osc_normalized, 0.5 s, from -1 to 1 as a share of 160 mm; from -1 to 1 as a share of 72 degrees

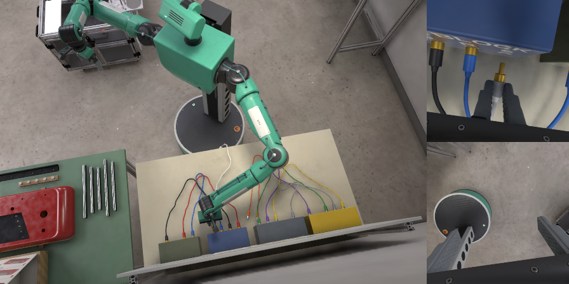R 347 -434 375, 0 0 -100, 0 -100 0, 110. L 664 469 67, 22 20 -96, 67 -74 0, 15. Base. Camera 729 568 1546, -28 -21 -94, -53 84 -3

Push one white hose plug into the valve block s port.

[0.000, 0.000, 0.000, 0.000, 0.000, 0.000, -1.00, 0.000, 0.000, 0.000, 0.000, 0.000, 0.000, 1.00, 0.000, 0.000, 0.000]
